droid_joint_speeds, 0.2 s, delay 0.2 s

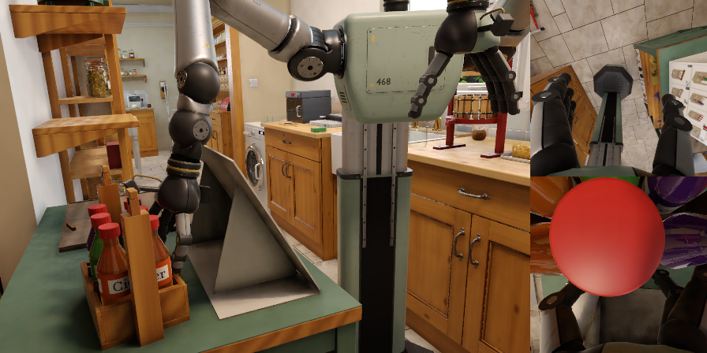R joints -40 131 -5 107 -37 1 -80, 458 -554 932, 12 -24 -96, -88 -48 1, 77, tips 0 -50 145, 23 104 128, 0 45 147, -23 104 128. L joints 128 3 -105 90 -77 37 -94, 483 -41 1175, 0 0 -100, 0 -100 0, 126, tips 0 76 145, 23 -74 147, 0 -74 147, -23 -74 147. Torso joints 781. Base. Camera 1130 -383 1227, -97 2 -23, 3 100 -5

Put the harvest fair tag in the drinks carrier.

[0.00, 0.00, 0.00, 0.00, 0.00, 0.00, 0.00, 0.28, 0.000, -0.022, 0.000, 0.000, 0.000, 0.000, 0.000, 0.078, -0.002, 0.000, 0.000, 0.000, 0.00, 0.00, 0.00, 0.00, 0.00, 0.00, 0.00, 0.00, 0.000, 0.000, 0.000, 0.000, 0.000, 0.000, 0.000, 0.000, 0.000, 0.000, 0.000, 0.000, 0.000, 0.000, 0.000, 0.00]
